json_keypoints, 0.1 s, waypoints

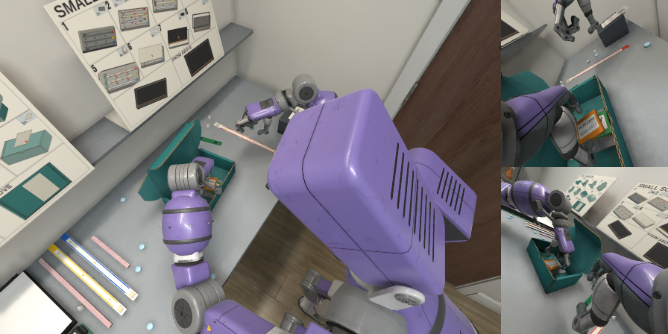R 532 -265 980, 25 23 -94, 69 64 34, 30, tips 16 16 107, 16 77 107, 6 43 74, -10 40 66. L 579 -77 893, 8 4 -100, -39 92 0, 36, tips 15 -12 113, 15 -82 113, 6 -44 74, -10 -40 66. Base. Camera 228 208 1620, 30 -47 -83, -84 -54 0
{"right": {"points": [502.1, -292.7, 1092.6, 515.1, -281.2, 971.3, 549.1, -249.3, 988.1], "thumb": [16.3, 15.9, 106.9], "index": [16.0, 77.4, 107.4], "middle": [6.3, 43.5, 74.1], "ring": [-9.8, 40.2, 65.5]}, "left": {"points": [568.4, -81.5, 1012.1, 567.6, -51.5, 892.6, 589.6, -103.1, 892.6], "thumb": [15.0, -11.8, 112.8], "index": [15.1, -81.9, 113.0], "middle": [6.5, -43.7, 74.1], "ring": [-9.9, -40.2, 65.8]}, "base": [0.0, 0.0, 0.000]}

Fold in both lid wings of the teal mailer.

{"right": {"points": [502.3, -293.0, 1092.7, 515.1, -281.7, 971.3, 549.6, -249.4, 988.3], "thumb": [15.9, 16.4, 106.9], "middle": [6.3, 43.5, 73.3], "ring": [-9.8, 40.6, 65.6]}, "left": {"points": [558.8, -60.6, 1057.8, 557.9, -30.6, 938.3, 579.8, -82.1, 938.3], "thumb": [14.9, -11.7, 112.8], "index": [15.3, -82.2, 113.4], "middle": [6.5, -43.5, 73.7], "ring": [-9.9, -40.2, 65.9]}, "base": [0.0, -0.1, 0.000]}
